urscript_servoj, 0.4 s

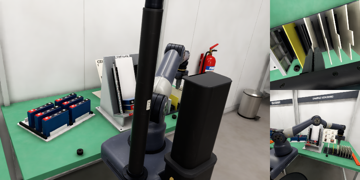R joints 58 71 27 0 81 -57, 410 -567 144, 1 0 -100, -2 -100 0, 2. Torso joints 506. Base. Camera -506 548 704, 71 -58 -40, -60 -80 8
servoj([1.0189, 1.2442, 0.4696, 0.0023, 1.4197, -0.9958])
rq_move(251)
set_torso([0.506])
set_base([0.000, 0.000, 0.0000])

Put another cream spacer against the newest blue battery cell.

servoj([1.0220, 1.2021, 0.3786, 0.0132, 1.5591, -0.9976])
rq_move(255)
